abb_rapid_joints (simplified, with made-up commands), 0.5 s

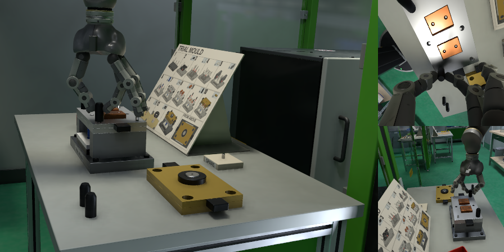R joints 29 24 -2 122 -8 39 -7, 441 -232 150, 0 0 -100, 81 -59 0, 14, tips 0 -19 175, 30 95 176, 0 18 177, -30 94 176. Torso joints 809. Camera 41 -1190 340, 55 81 -22, 83 -55 5
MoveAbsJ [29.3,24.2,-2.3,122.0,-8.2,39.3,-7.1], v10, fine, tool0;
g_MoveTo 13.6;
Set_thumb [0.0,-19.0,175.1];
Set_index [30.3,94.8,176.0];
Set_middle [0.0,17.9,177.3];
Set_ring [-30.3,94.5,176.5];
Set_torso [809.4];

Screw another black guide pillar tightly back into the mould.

MoveAbsJ [17.0,25.4,-16.3,121.4,1.5,40.8,46.9], v150, fine, tool0;
g_MoveTo 0.0;
Set_thumb [0.0,-1.9,167.8];
Set_index [30.3,94.9,175.9];
Set_middle [0.0,-8.8,165.4];
Set_ring [-30.3,94.3,176.6];
